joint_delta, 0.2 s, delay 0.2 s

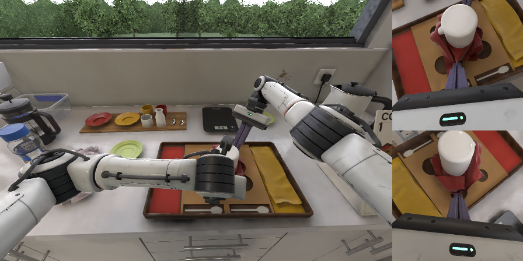R joints 83 5 -62 4 83 -105 -132, 574 -182 29, -32 35 -88, 74 67 1, 2. L joints 71 6 -85 110 46 -95 82, 413 -79 31, 44 -14 -88, -30 -96 1, 2. Torso joints 342. Base. Head -3 39. Camera 154 -3 472, 78 -4 -63, -5 -100 0

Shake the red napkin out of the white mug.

R493518493534488515516498 L493504496514514487506498 T499 B500500500
